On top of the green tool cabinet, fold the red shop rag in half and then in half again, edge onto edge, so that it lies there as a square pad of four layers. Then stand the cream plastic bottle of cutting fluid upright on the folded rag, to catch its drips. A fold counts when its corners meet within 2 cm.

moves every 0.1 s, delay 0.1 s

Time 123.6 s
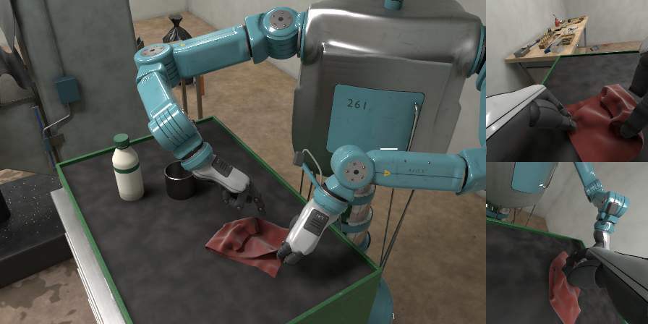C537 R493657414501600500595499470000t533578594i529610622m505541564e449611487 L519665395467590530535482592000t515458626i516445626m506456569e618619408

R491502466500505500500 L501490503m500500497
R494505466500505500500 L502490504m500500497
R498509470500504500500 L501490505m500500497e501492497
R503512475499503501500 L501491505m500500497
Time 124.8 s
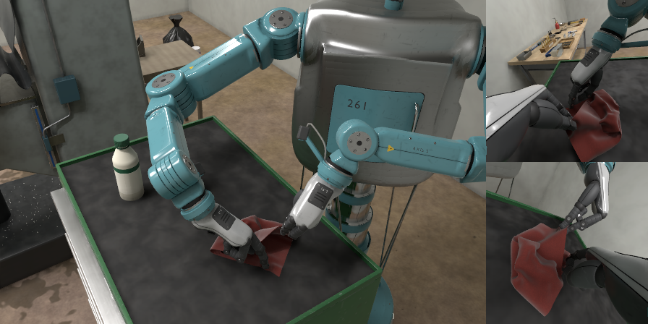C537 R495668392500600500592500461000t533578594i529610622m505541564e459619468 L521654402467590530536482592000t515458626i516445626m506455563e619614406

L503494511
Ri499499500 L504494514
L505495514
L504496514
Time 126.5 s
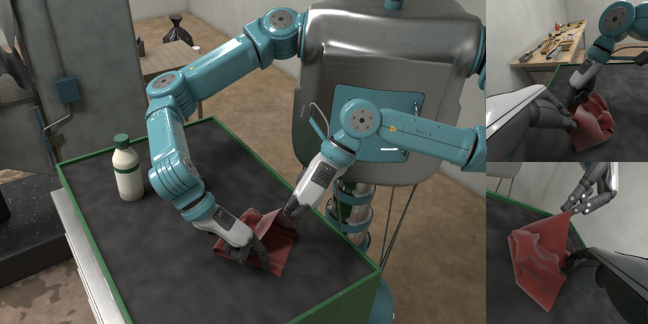C537 R495668392501600500592499461000t533578594i529610621m505541564e459619468 L522647405467590530536482592000t515458626i516445626m506455563e619610405

L496510485
Ri499498501 L496511486
L496512487
L496513488
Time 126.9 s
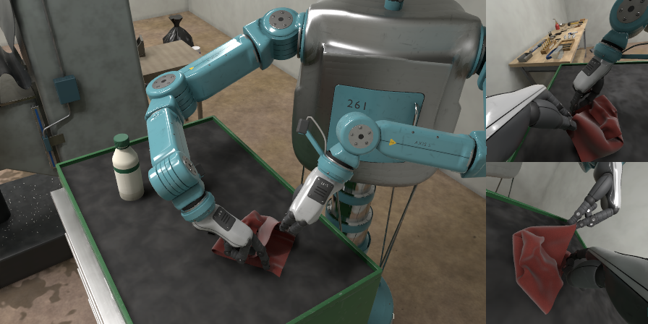C537 R495668392501600500592499461000t533578594i529610621m505541564e459619468 L520651399467590530536482592000t515458626i516445626m506455563e618612405

Ri500497500 L497513490
L498511492
L498507495
L499504497
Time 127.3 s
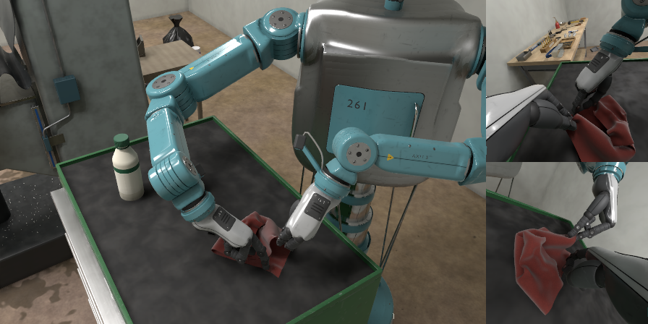C537 R495669392501600500592499461000t533578594i529609621m505541564e459619468 L519656395467590530536482592000t515458626i516445626m506455563e617614406

hold
Ri499499501 L500501499
hold
hold
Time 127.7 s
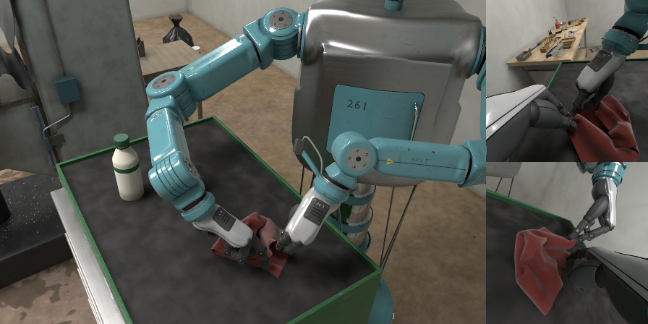C537 R495669392501600500592499461000t533578594i529609621m505541564e459619468 L518657394467590530536482592000t515458626i516445626m506455563e617615407

Ri500499501
L500500499
L499500496
L499501493
L499502492
L499504493
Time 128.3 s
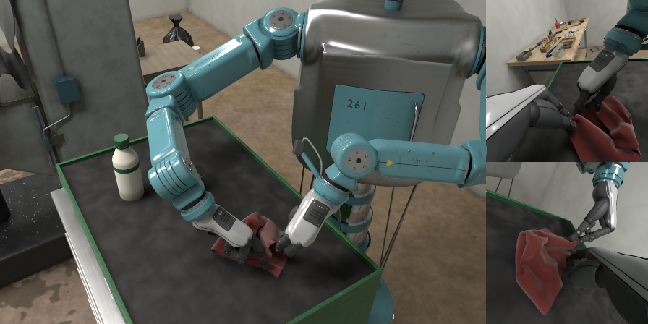C537 R495668392501600500592499461000t533578594i529609622m505541564e459619468 L518657392467590530535482592000t515458626i516445626m506455563e616615407

Ri500500501 L499507495
L499510496
L499511496
Ri500499500 L499511496
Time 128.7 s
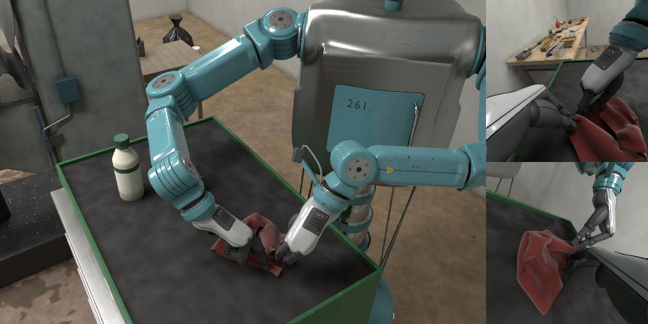C537 R495668392501600500592499461000t533578594i529611622m505541564e459619468 L518660390467590530536482592000t515458626i516445626m506455563e616616407

L499511497
L499510499
Ri499498500 L500507499
L500504499
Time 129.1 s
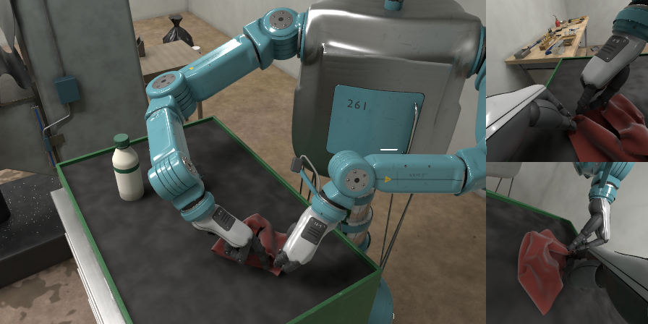C537 R495668392501600500592499461000t533578594i529611621m505541564e459619468 L517664389467590530536482592000t515458626i516445626m506455563e615618408

L500502499
Ri500498500
hold
hold
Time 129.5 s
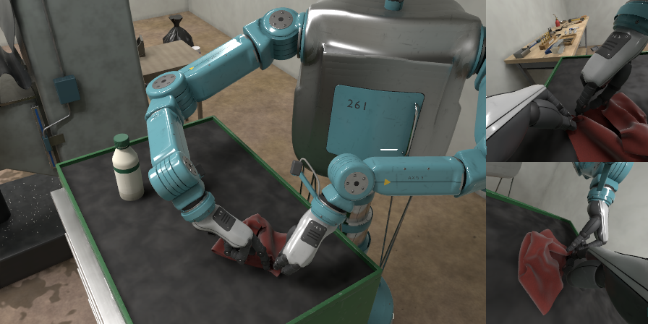C537 R495669392501600500592499461000t533578594i529611621m505541564e459619468 L517665389467590530536482592000t515458626i516445626m506455563e615619408

Ri500498501
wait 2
Ri500497501 L500500498
L499500496
Ri500497502 L498500495
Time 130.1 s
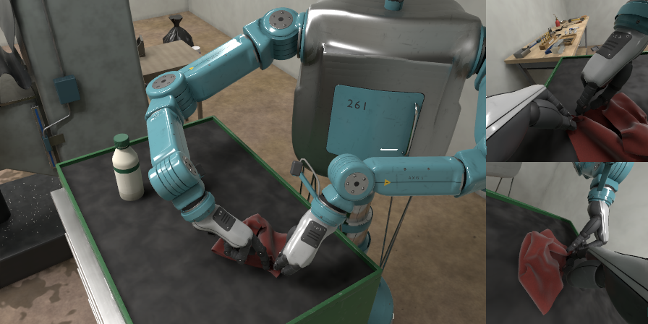C537 R495669392501600500592499461000t533578594i529610621m505541564e459619468 L517665388467590530536482592000t515458626i516445626m506455563e615619408

L498500495
L499500496e498495499
L499500496
hold
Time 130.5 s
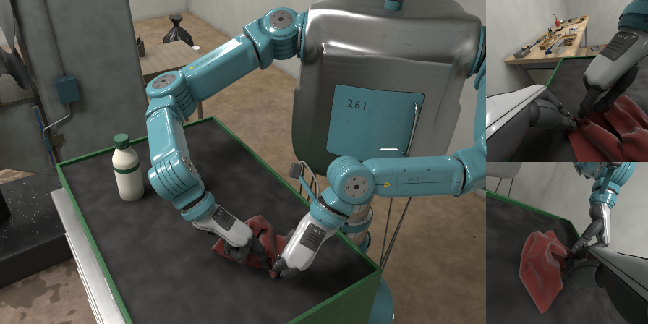C537 R495668392501600500592499461000t533578594i529610622m505541564e459619468 L517665386467590530536482592000t515458626i516446626m506455563e614618408

hold
hold
Ri500498500
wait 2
L500500502
R499503500501500502500 L501500504
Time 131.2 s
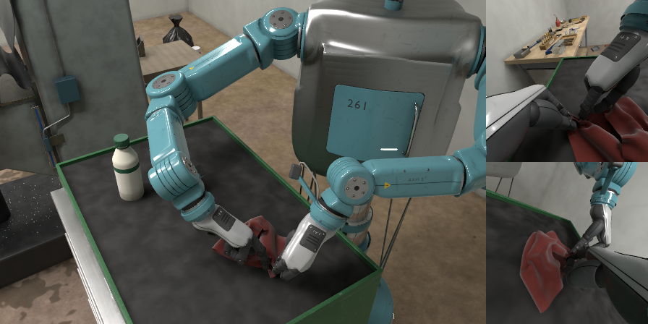C537 R495669392501600500592499461000t533578594i529610621m505541564e459619468 L517665386467590530536482592000t515458626i516446626m506455563e614617408

L501501505
Ri500497501 L501502504
L500503503
L500504502
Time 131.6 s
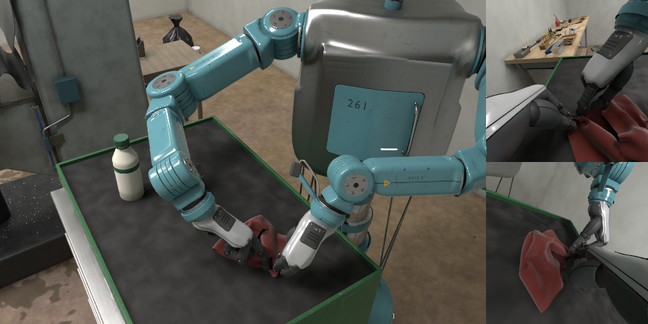C537 R495669392500600500592500461000t533578594i529610621m505541564e459619468 L517666388467590530536482592000t515458626i516446626m506455563e615618408

L500504501
Ri499497502 L500503500
R499501501 L500503499
R498499501
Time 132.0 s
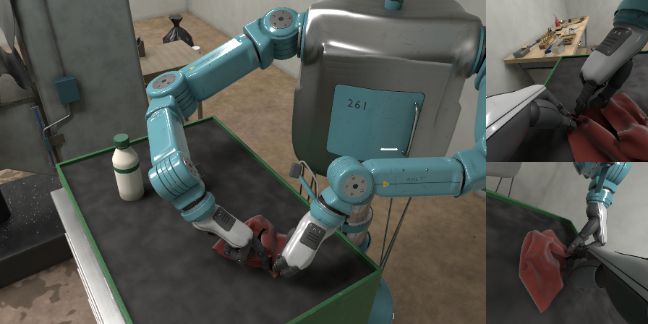C537 R495668392500600500592500461000t533578594i529610621m505541564e459619468 L517667389467589530536483592000t515458626i516446626m506455563e615618408

R497492500e497492500
R496484500i500497501
R495477502500499500500i501500500
R496475506500498500500i501502499
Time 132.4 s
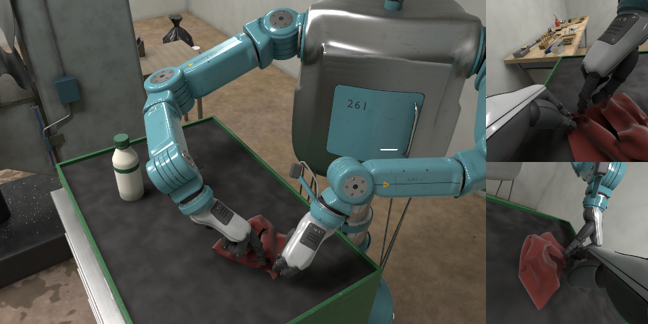C537 R494664392499600500592501461000t533578594i528607623m505541564e458617468 L517667389467589530536483592000t515458626i516446626m506455563e615619408

R500480516500497500500
R506488526500496500500i500502499
R512496531500495500500
R516502531500495500500
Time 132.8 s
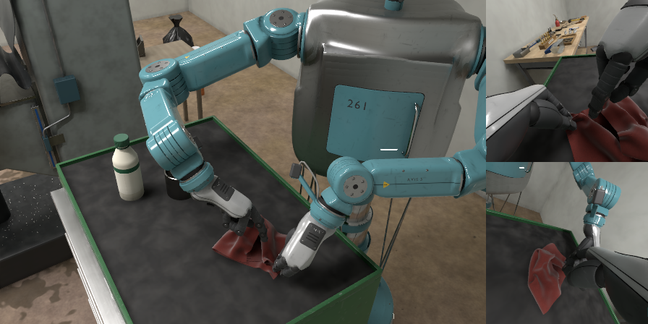C537 R495656401499600500594501466000t533578594i529610622m505541564e455614473 L517667389467589530536483592000t515458626i516446626m506455563e615619408

R516507526501496500500
R514509519
R511508511501499499500
R508504505
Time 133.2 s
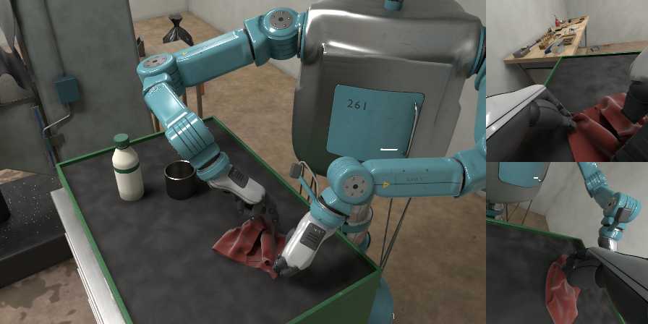C537 R501659411499600500595501470000t533578594i529610621m505541564e452614480 L517667389467589530536483592000t515458626i516446626m506455563e615619408

hold
R501501500
hold
hold
R507502497
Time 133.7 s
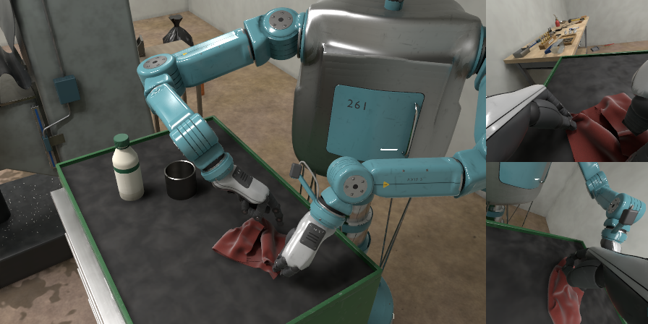C537 R503660412499600500596501471000t533578594i529610621m505541564e452614480 L517667389467589530536483592000t515458626i516446626m506455563e615619408

R513505495
R516508493
R514510493
R508510494e504502493
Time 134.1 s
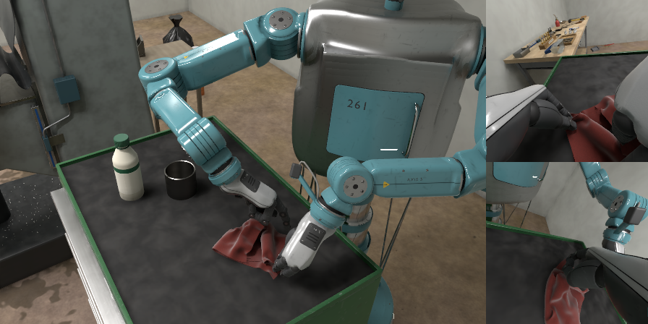C537 R507662410499600501596501471000t533578594i529610621m505541564e453616477 L517667388467589530536483592000t515458626i516446626m506455563e615619408

R503508495
R500505495
R499504496
R498502496
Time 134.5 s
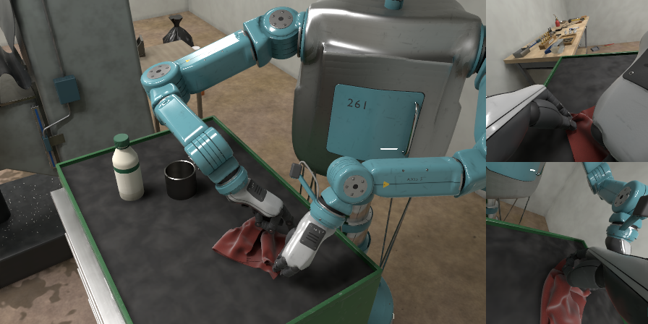C537 R510665408499600501596501471000t533578594i529610621m505541564e455617475 L517667388467589530536483592000t515458626i516446626m506455563e615618409

R497501496
R497501495
R498501495
R498502496
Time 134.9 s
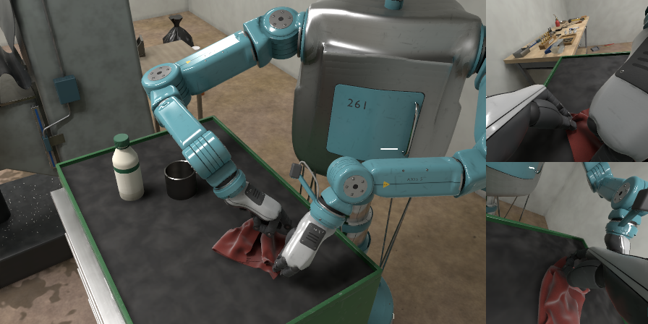C537 R509666406499600501596501471000t533578594i529610621m505541564e455618474 L517667388467589530536483592000t515458626i516446626m506455563e615618409

R498503496
R498504496
R499505497
R499505498
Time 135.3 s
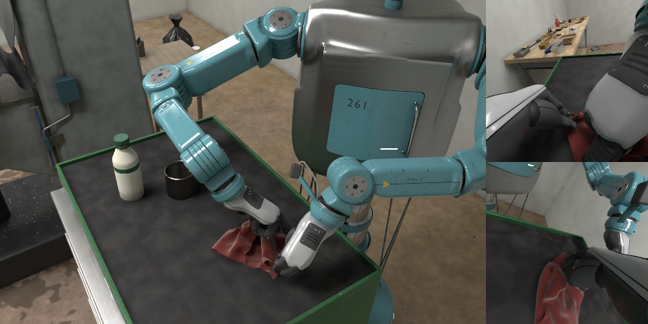C537 R508667404499600500596501471000t533578594i529610621m505541564e456618473 L517667388467589530536483592000t515458626i516446626m506455563e615618409

R499504498
R499503499
hold
R500502500
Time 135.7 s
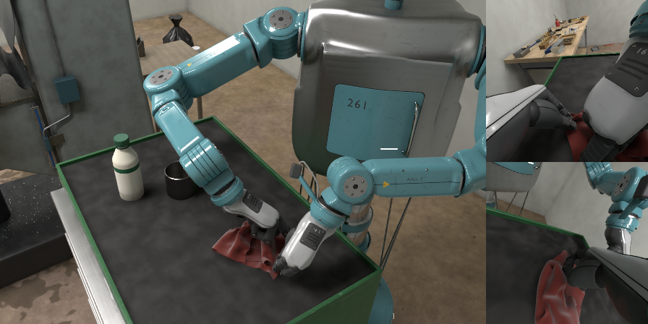C537 R508668404500600500596500471000t533578594i529611621m505541564e457619473 L517667388467589530536483592000t515458626i516446626m506455563e615618409

hold
Ri499499500
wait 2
R499497500i499498501
R499491500
R497482500
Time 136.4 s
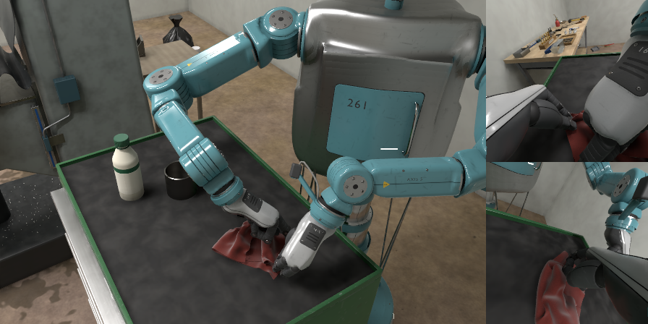C537 R508667404500600500596500471000t533578594i528610621m505541564e456619473 L517667388467589530536483592000t515458626i516446626m506455563e615618409

R494474503i501500500
R488470511i501501500
R481471520500499501500
R477477523500499500500
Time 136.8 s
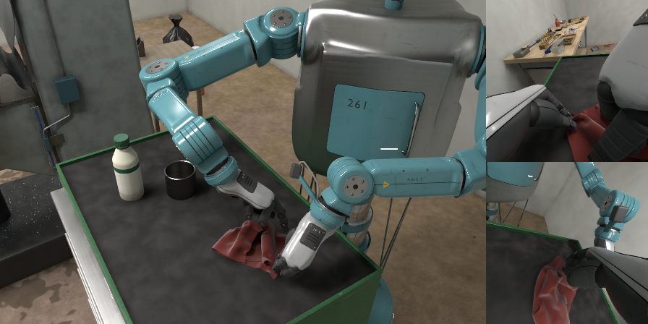C537 R504656407499600500596501471000t533578594i529610622m505541564e454615475 L517667388467589530536483592000t515458626i516446626m506455563e615618409

R475483520
R480491514
R487496509
R494499505
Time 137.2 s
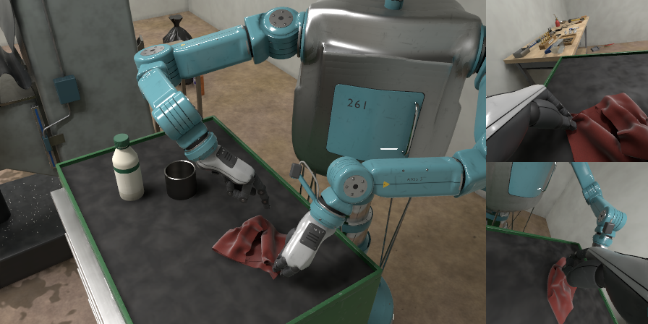C537 R495650415499600500596501471000t533578594i529610622m505541564e450610485 L517667388467589530536483592000t515458626i516446626m506455563e615618409

hold
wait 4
R500501499
hold
hold
